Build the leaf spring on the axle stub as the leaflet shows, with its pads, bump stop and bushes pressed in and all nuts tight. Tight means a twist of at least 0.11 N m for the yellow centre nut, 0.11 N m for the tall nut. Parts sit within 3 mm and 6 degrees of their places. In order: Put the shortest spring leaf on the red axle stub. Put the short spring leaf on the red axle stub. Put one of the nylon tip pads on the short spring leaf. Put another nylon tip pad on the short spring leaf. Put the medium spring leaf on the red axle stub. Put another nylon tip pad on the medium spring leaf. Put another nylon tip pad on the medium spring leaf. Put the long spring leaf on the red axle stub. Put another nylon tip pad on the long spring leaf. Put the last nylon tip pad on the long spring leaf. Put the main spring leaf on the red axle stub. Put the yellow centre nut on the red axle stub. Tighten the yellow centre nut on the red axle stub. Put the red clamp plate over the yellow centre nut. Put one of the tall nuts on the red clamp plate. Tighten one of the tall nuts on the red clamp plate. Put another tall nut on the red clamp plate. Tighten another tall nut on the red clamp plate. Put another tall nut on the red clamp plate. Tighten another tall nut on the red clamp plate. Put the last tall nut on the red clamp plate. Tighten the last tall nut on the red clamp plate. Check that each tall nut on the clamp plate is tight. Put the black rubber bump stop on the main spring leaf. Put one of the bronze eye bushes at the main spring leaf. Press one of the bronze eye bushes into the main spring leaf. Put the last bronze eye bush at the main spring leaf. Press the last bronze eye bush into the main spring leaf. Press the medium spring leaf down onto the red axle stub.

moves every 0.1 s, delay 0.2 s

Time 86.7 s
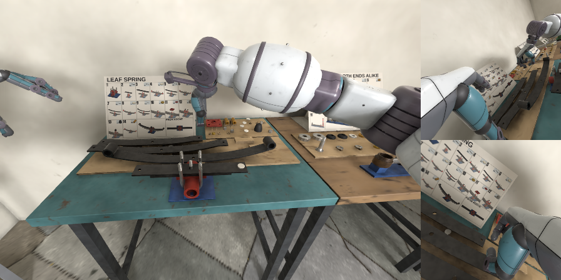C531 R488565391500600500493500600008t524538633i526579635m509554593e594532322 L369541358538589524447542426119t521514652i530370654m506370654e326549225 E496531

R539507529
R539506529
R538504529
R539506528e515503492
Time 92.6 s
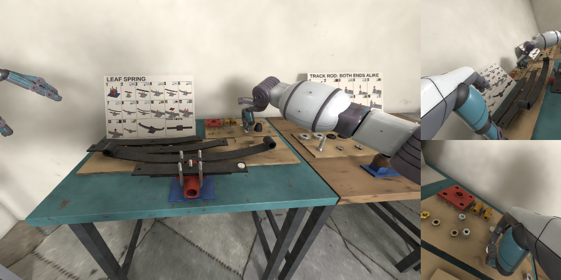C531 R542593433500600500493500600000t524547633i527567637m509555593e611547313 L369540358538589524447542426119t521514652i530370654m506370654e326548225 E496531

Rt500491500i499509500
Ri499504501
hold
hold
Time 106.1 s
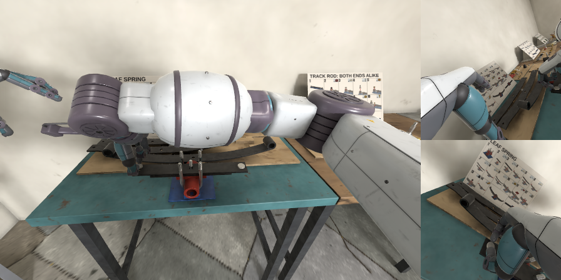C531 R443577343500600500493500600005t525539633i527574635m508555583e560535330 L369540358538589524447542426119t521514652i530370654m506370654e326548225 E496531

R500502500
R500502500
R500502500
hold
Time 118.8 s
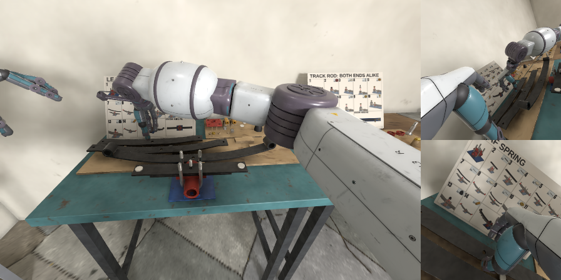C531 R432579400500600500492500600049t521523653i530593655m506593655e541531330 L369540358538589524447542426119t521514652i530370654m506370654e326548225 E496531

R500504501
R500508502t500499500
R500513502
R499517503
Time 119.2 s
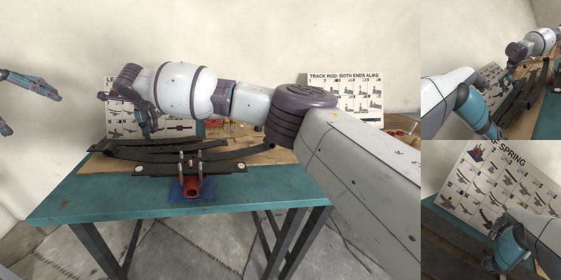C531 R432579401500600500492500600050t521523653i530594654m506594655e541532330 L369540358538589524447542426119t521514652i530370654m506370654e326548225 E496531

R498519502
R498518501e499507500
R499515500
R500510500
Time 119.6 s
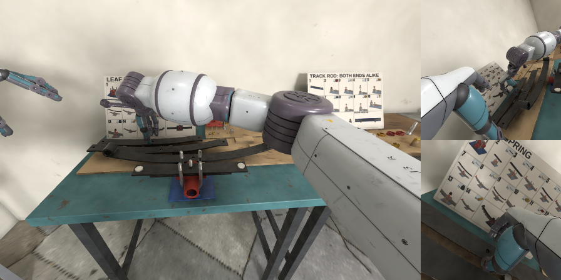C531 R432586402500600500492500600050t521523653i530594654m506594655e541536330 L369540358538589524447542426119t521514652i530370654m506370654e326548225 E496531

R500506499
hold
R500501500
hold
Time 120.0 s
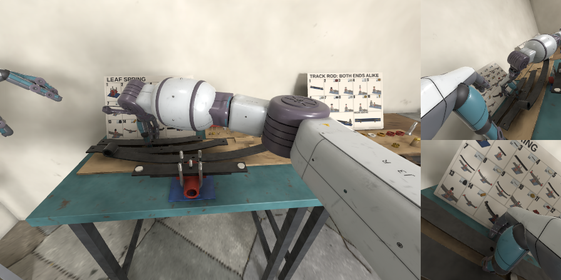C531 R431590402500600500492500600050t521523653i530594654m506594654e541538330 L369540358538589524447542426119t521514652i530370654m506370654e326548225 E496531

R501501500
R502501500
R504502500
hold
hold
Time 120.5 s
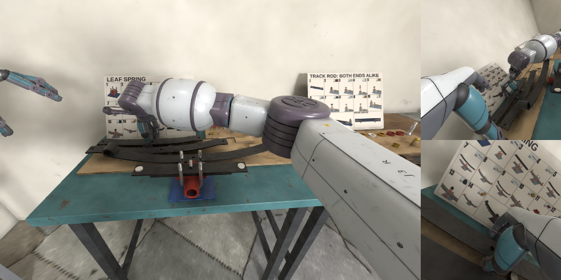C531 R432591402500600500492500600050t522523653i530594654m506594655e541538330 L369540358538589524447542426119t521514652i530370654m506370654e326548225 E496531

hold
Rt499499500i500499500m500498500
Rt499500500i500496500m500495500
hold
Ri500496500m500495500
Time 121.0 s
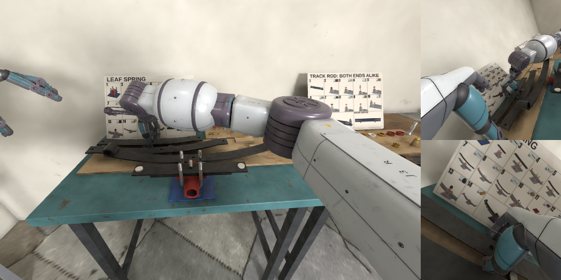C531 R432591402500600500493500600049t522523653i530593654m506593654e542538330 L369540358538589524447542426119t521514652i530370654m506370654e326548225 E496531

Ri500496500m500495500
Ri500496500m500495500
Ri500496500m499500500
Ri500496500m500501500
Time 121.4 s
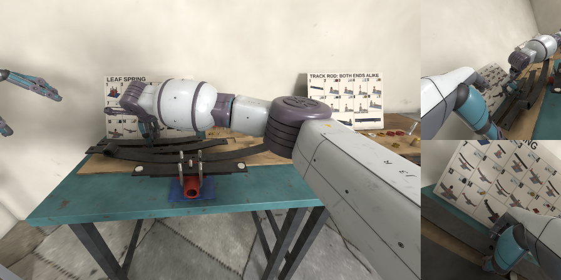C531 R432591402500600500493500600043t522524653i530588654m506587655e542538330 L369540358538589524447542426119t521514652i530370654m506370654e326548225 E496531

Rt500507499i500498499m500497499
Rt501519497i500491498m501493498
Rt502530493i500484496m500489497
Rt502531492i499482495m500489496
Rt502531491i499481494m500488496
Rt502531492
Ri500481495
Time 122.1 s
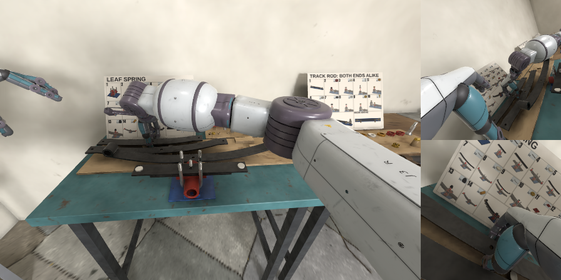C531 R432591401500600500492500600038t522526653i529585654m505585654e542538330 L369540358538589524447542426119t521514652i530370654m506370654e326548225 E496531

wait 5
R500498500
hold
hold
R500496500
R500494500
R501490500
R501486500
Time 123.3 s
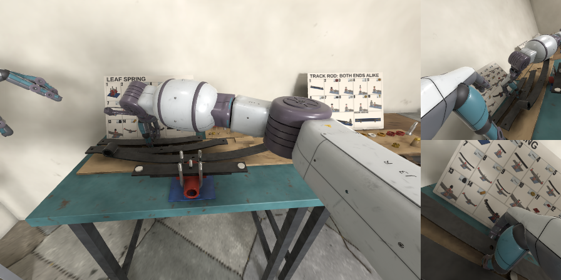C531 R432591401500600500492500600038t522526653i530585654m505585654e542538330 L369540358538589524447542426119t521514652i530370654m506370654e326548225 E496531

R501483499
R500481499
R500483499
R500486499e500491499
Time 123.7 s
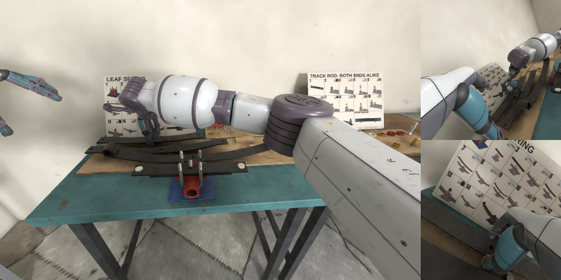C531 R433587402500600500492500600038t522526653i530585654m505585654e542536330 L369540358538589524447542426119t521514652i530370654m506370654e326548225 E496531

R500492499
hold
hold
hold
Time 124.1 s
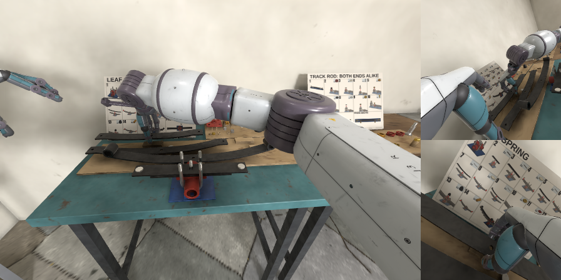C531 R433584402500600500492500600038t522526653i530585654m505585654e542534330 L369541358538589524447542426119t521514652i530370654m506370654e326548225 E496531

R501491499
R502486499
R503479498499500500500
R504475497
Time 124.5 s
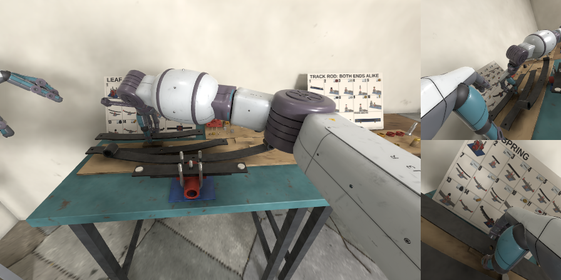C531 R433583402500600500492500600038t522526653i530585654m505585654e542534330 L369541358538589524447542426119t521514652i530370654m506370654e326548225 E496531

R506471495499500500500e506484499
R508469492499500500500
R514471487498500500500
R519475481
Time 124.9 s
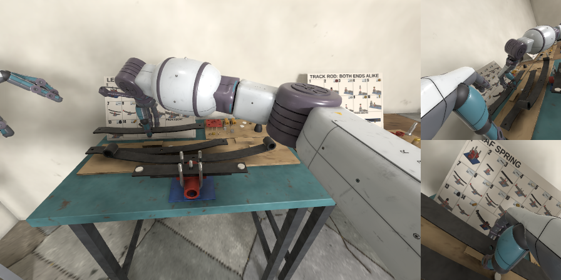C531 R434575401500600499492501600038t522526653i530585654m505585654e544530330 L369541358538589524447542426119t521514652i530370654m506370654e326548225 E496531

R525480477498500500500e529489499
R527482474
R528484473498500499500
R527487472497499499500e531493496
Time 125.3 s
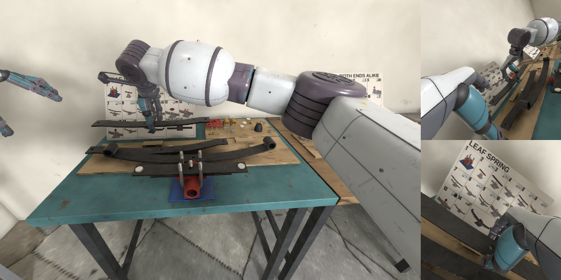C531 R442565393500600497492503600038t522526653i530585654m505585654e553525329 L369540358538589524447542426119t521514652i530370654m506370654e326548225 E496531

R527490471
R527493470
R526496470e529499495
R525496470
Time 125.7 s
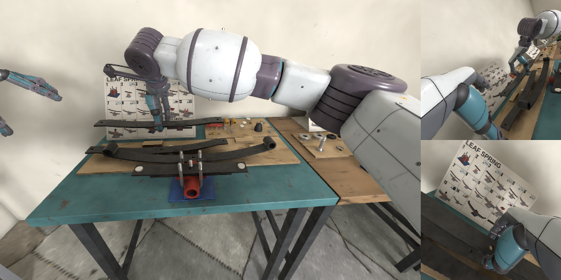C531 R453560382500600496492504600038t522526653i530585654m505585654e566523328 L369540358538589524447542426119t521514652i530370654m506370654e326548225 E496531

R524496470498500500500e528497493
R524497469
R524496468498500499500
R524498467e524500493
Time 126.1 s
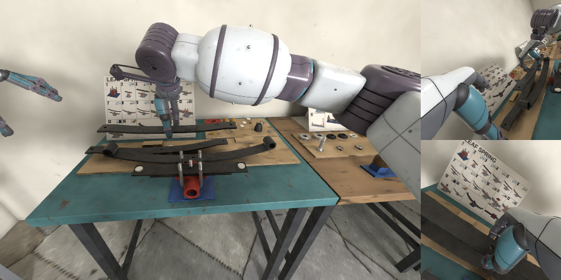C531 R464560369500600495491505600038t522526653i530585654m505585654e579523325 L370541358538589524447542426119t521514652i530370654m506370654e326548225 E496531

R522498468
R522500471t502529491i500481494m501490498e523500492
R518501475t502524492i500481494m500494499
R514504479t503524492i499484495m500494499
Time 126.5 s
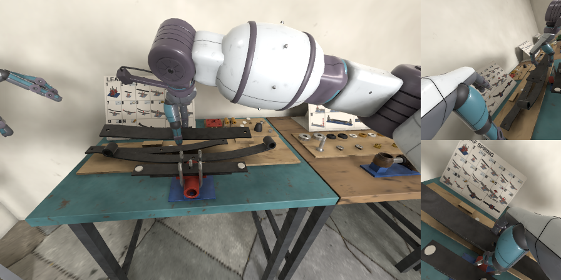C531 R474559356500600494492506599021t522536652i530580653m506576651e590523322 L370540358538589524447542426119t521514652i530370654m506370654e326548225 E496531

R510508484t502516495i499491498m500493498e510502496
R507509488t502511497i499490498m501488496
R505507493t502515495i500488497
R503504495t503518494i500488496m500491497
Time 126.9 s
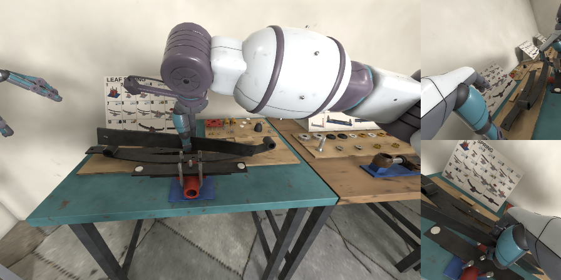C531 R480563347501600494491506599003t522547649i529569651m506573652e596524320 L369541358538589524447542426119t521514652i530370654m506370654e326548225 E496531

R501500497499500500500t503520493i500487496m500490497
R500498498t504521492i500489496m500489496
Rt504523492i500488496m500487495
hold
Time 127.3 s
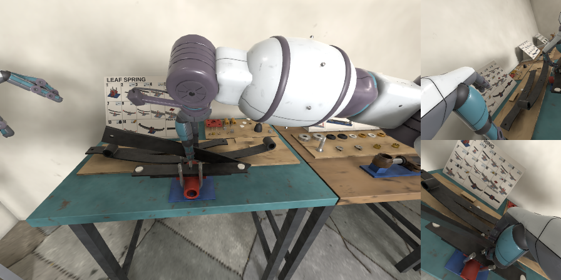C531 R481566345500600494491506599003t521545651i529566652m506571653e598526319 L369541358538589524447542426119t521514652i530370654m506370654e326548225 E496531

L501499499t500499500i500501500m500502500
L504499496500499498500t500495501i500505501m500505500
L508498493499498497500t500492501i500508501m500508500
Rm501486493 L511497489498497496500t500490501i500510501m500510500
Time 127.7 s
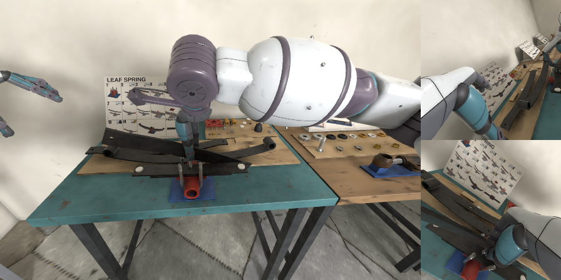C531 R481566345501600494491506599002t520545652i530566653m505571654e598526319 L370541358538589524447542426119t521513652i530371654m506370654e326548225 E496531

L515495486497496494500t500490500i500510500m500511500
L520494482497495492500t500489500i500510500m500511500
L524493479496494491500t500489500i500510500m500511500
L527492477496493489500t500489500i500510500m500511500
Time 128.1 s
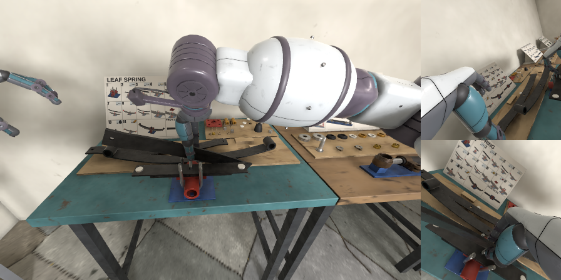C531 R481566345501600494491506599002t520545652i530566653m505571654e598526319 L374540354543588523453543423099t522502653i530383655m506382654e325546220 E496531

L530492476495492488500t500489500i500511500m500511500
Rt506523491i500490496m502485493 L529492476495492488500t500489500i500510500m500511500
L529492476495493488500t500490500i500511500m500511500
L530492477495493488500t500499500i500501500m500501500
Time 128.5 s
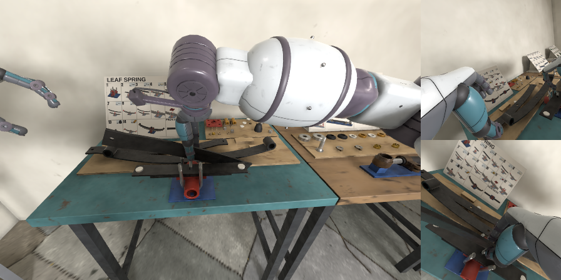C531 R481566345500600494491506599002t520545652i530566653m505571654e598526319 L386537345553582522468544416072t522489653i530396655m506396654e324539207 E496531

L531492476495493488500t500489499i500508499m500504499
Rm500485492 L530491475495492489500t500501500i500503500m500502500e504481472
R500497498499501500500 L529491474495492489500t500498500i500503500m500504500
L530491474495493488500t500495500i500504500m500502500
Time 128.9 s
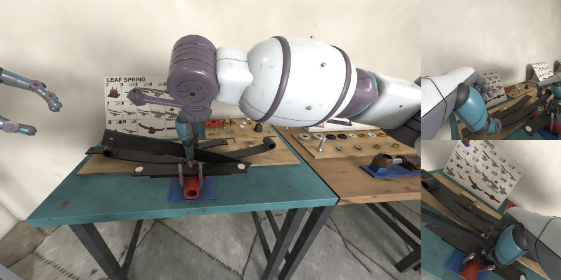C531 R481566345501600494491506599002t522545652i530565653m507570654e598526319 L400533334565573523487540409052t522478653i530406655m506404654e325528192 E496531

L529491476495493488500t501484498i500510498m500504499
L527495480495492488500t500501500i500499500m499500500
Ri499491496m500484491 L524500484495492489500t499505500m500499500
L521503488495493489500
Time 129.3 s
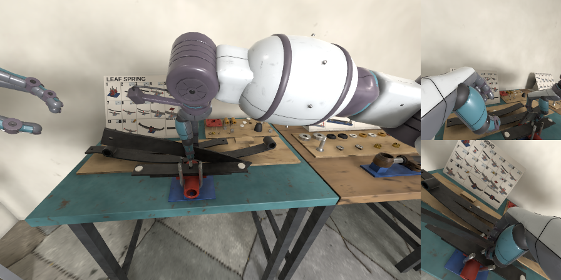C531 R481565345501600494491506599002t522545652i530565653m507570654e598526319 L412529325572564525502535406042t522472653i530411654m506407654e327520183 E496531

L519503491496493489500
L517504494496493490500
L516505497496495492500
L516507500498497495500
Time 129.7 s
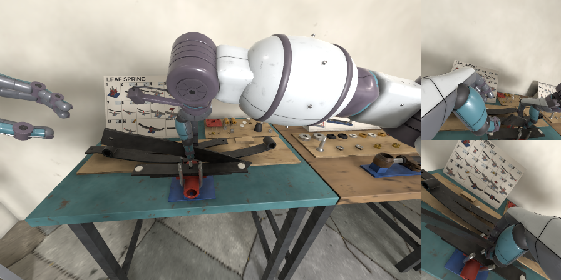C531 R481565345501600494491506599002t521545652i530565653m507570654e598526319 L421529320579554530518526405050t521477653i530407655m506406654e332505177 E496531

Rt506523491m500483490 L515508503
L513508504
L511506503
L508504502
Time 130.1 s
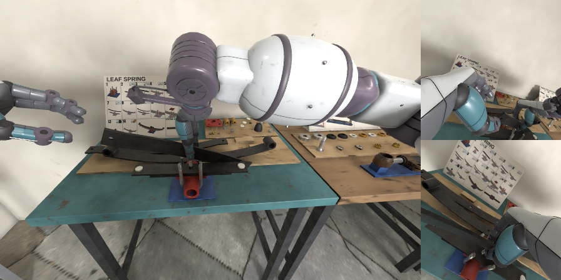C531 R481565345501600494491506599002t521545652i530565653m507570654e598526319 L428532321581549532525521405050t521477653i530407655m506406654e338487180 E496531

R500497498 L506502501
L503501500
hold
hold
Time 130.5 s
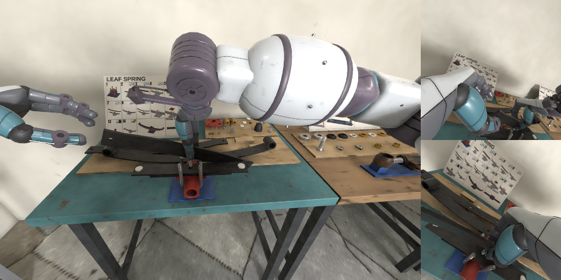C531 R481565345501600494491506599002t521545652i530565653m506570653e598526319 L432534322581549532524521405050t521477653i530407655m506406654e342479185 E496531

Ri500492497m501483490
hold
hold
L500499498
hold
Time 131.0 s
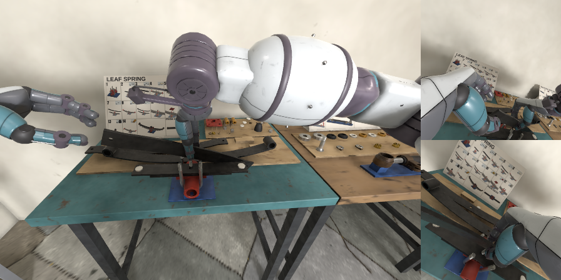C531 R481565345501600494491506599002t521545652i530566653m505570653e598526319 L432534322581549532524521405050t521477653i530407655m506406654e342479185 E496531

hold
L500499498
hold
hold
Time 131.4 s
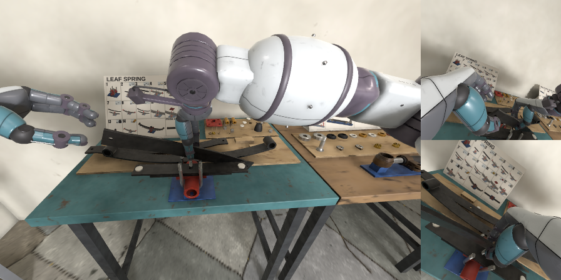C531 R481565345500600494490506599002t521545652i530566653m504570653e599526319 L432534322581549532524521405050t521477653i530407655m506406654e342479185 E496531

L501502501500501499500t500496501i500504500m500503501
L503506503500501498500t500495501i500505500m500506501
L504511505501502497500t500495500i500505500m500504500
L507512506501502497500t500495500i500505500m500506500
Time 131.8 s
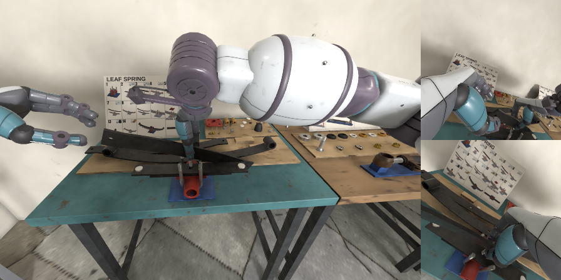C531 R481565345500600494490506599002t521545652i530566653m504570653e598526319 L432534322582549532524521405049t521477653i530408655m506407654e341480185 E496531

L511512506t500497499i500502499m500502499
L516511506t501488498i500507499m500504499
L517509505t500499500i500502500m500502500
L514506504t500497500i500502500m500501500
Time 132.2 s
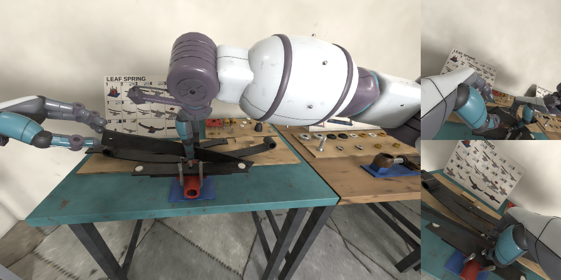C531 R481565345501600494490506599002t522545652i530566653m504570653e599526319 L435539325584545530523521405036t521471653i530414654m506413655e339483193 E496531

L509504502t501490498i500507499m500505499
L506503501t500502500i500499500m500501500
hold
Rt506522492i499493497 Lm500498501
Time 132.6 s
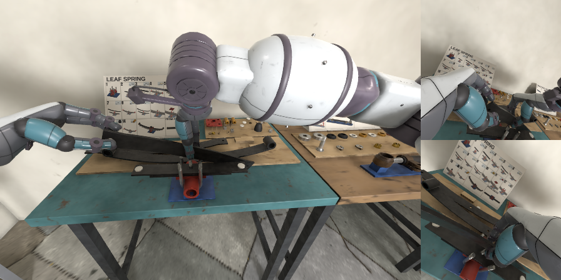C531 R481565345501600494490506599002t522545652i530566653m504570653e598526319 L441542327584545530523521405026t522464652i530418654m506416654e343474203 E496531

hold
hold
L499501500
L498503501
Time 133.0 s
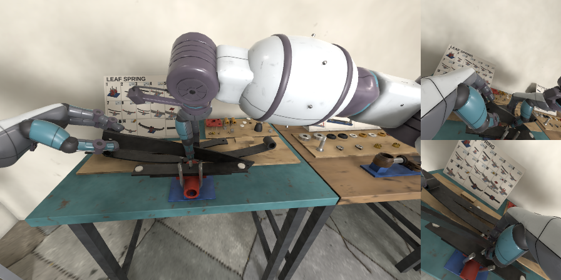C531 R481565345501600494490506599003t522544652i530566653m504570653e598526319 L441543327584545530523521405031t521468653i530416654m506416654e344473204 E496531

L498503500
hold
hold
hold
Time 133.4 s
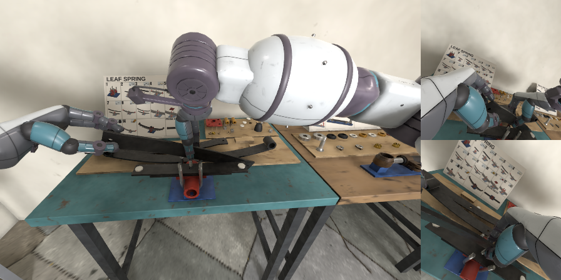C531 R481565345501600494490506599003t522544652i529566653m504570653e599526319 L441544327584545530523521405031t521468653i530416654m506416654e343474204 E496531

Lt500497500i500502500m500503500
Lt500496500i500504500m500505500
hold
Lt500497500i500504500m500505500
Lt500497500i500504500m500505500
